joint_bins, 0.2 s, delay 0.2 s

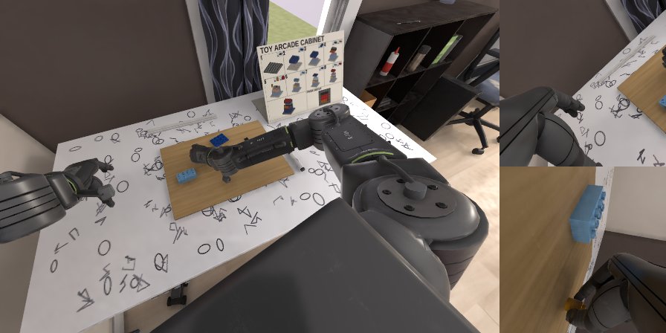R joints 63 42 -99 101 -9 -44 29, 590 -134 739, 73 -35 -59, 45 89 3, 5, tips 13 24 105, 13 47 106, 6 38 53, -8 35 48, -18 35 43. L joints 108 50 -115 134 41 -66 89, 478 122 904, 17 -3 -99, -97 17 -17, 81, tips 12 8 104, 20 -86 105, 5 -87 105, -9 -34 55, -18 -33 50. Torso joints 627. Base. Head -33 55. Camera 114 -40 1286, 48 -32 -82, -55 -84 0

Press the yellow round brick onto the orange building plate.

127 127 128 127 126 128 129 0 128 128 128 128 128 128 128 128 128 128 128 128 128 128 128 128 128 128 128 128 128 128 255 128 128 128 128 128 128 128 128 128 128 128 128 128 128 128 128 128 128 128 128 128
